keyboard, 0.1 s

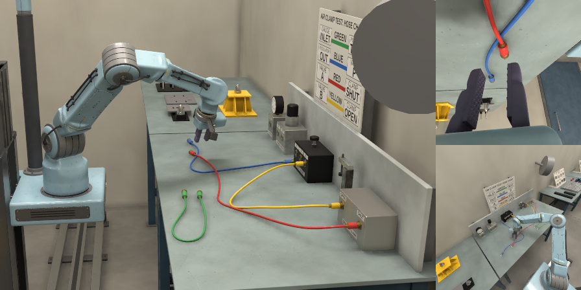R -54 580 1943, -24 91 35, -84 -1 -55, 27. Base. Camera 1519, 1 30 96, 100 -2 0

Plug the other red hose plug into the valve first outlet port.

> a6 f6 w9 e1
